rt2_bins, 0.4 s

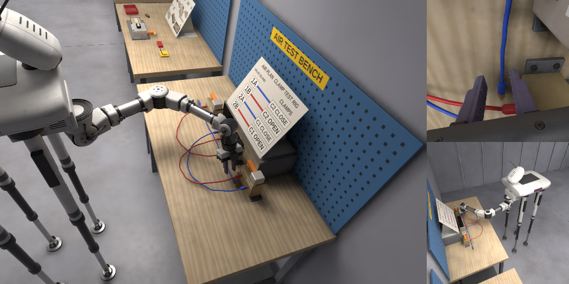R 803 -285 904, 2 -31 -95, 100 7 0, 30. Base. Camera 298 -894 1880, 38 59 -72, 89 -44 11

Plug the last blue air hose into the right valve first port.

0 133 125 108 128 128 128 184 128 128 128
